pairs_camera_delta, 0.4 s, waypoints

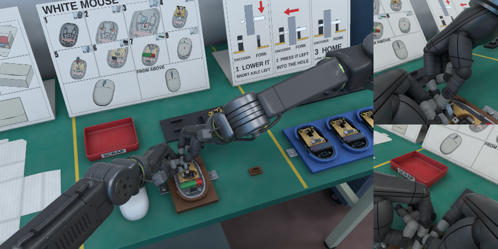R -6 83 669, -31 86 41, -53 -51 67, 0, tips 19 38 101, 14 45 104, 6 36 55, -8 35 49, -18 35 44. L -16 99 675, 61 46 65, -3 83 -56, 0, tips 18 -37 68, 16 -31 99, 6 -36 63, -8 -34 55, -19 -33 50. Camera 596, -3 -67 -74

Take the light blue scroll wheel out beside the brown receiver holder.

R: position x=+0 y=+3 z=+2 rotation rx=-0.2 ry=+0.5 rz=-0.5 grip=+17 thumb thumb_x=-9 thumb_y=-21 thumb_z=+5 index index_x=-1 index_y=+11 index_z=+2 middle middle_x=+0 middle_y=+1 middle_z=+7 ring ring_x=+0 ring_y=+0 ring_z=+6 little little_x=+0 little_y=-1 little_z=+4 | L: position x=+1 y=+7 z=+5 rotation rx=-0.2 ry=-0.1 rz=+0.4 thumb thumb_x=+1 thumb_y=-1 thumb_z=+0 index index_x=-3 index_y=-11 index_z=+5 middle middle_x=+0 middle_y=+0 middle_z=+0 ring ring_x=+0 ring_y=+0 ring_z=+0 little little_x=+0 little_y=+0 little_z=+0
